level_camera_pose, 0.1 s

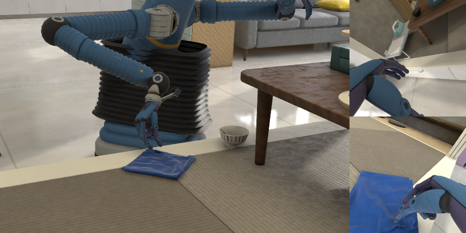R -53 697 1752, 29 91 -30, -74 1 -67, 13, tips 16 22 144, 15 65 143, 5 34 81, -9 32 70. L 551 322 2448, 0 100 0, -94 0 33, 116, tips 15 27 139, 23 -111 142, 6 -111 142, -10 -112 137. Camera 749, 1 32 95, 100 -2 0
R487674688529591470426501433013t500500500i500500500m500500500r500500500 L638581862500600500406500533116t500500500i500500500m500500500r500500500

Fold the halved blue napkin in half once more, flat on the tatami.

R485675689537583459424503436013t499497499m500501500
